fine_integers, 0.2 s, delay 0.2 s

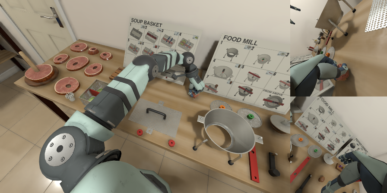R 501 -288 257, 0 0 -100, 100 0 0, 81, tips 13 -10 103, 18 89 104, 3 89 105, -11 90 102. L 617 95 18, 12 -2 -99, 17 98 0, 0, tips 34 -45 95, 17 -32 57, 5 -31 58, -10 -41 98. Base. Head 38 52. Camera 114 45 546, 48 37 -79, 61 -79 0
50141,-28751,25739,-22204,-22206,20,8060,1257,-1028,10332,1774,8898,10427,332,8947,10526,-1054,8989,10218,61735,9468,1766,2621,30061,-141,0,3428,-4479,9550,1696,-3181,5706,474,-3130,5753,-976,-4052,9827,0,0,0,6576,9116

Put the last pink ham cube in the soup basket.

50138,-28736,25743,-22211,-22213,23,8060,1252,-1025,10333,1776,8897,10428,329,8946,10527,-1056,8988,10219,61793,9484,2627,2620,30062,-140,0,2745,-4340,9704,1704,-3174,5710,471,-3128,5781,-973,-4044,9722,-14,12,0,6573,9117
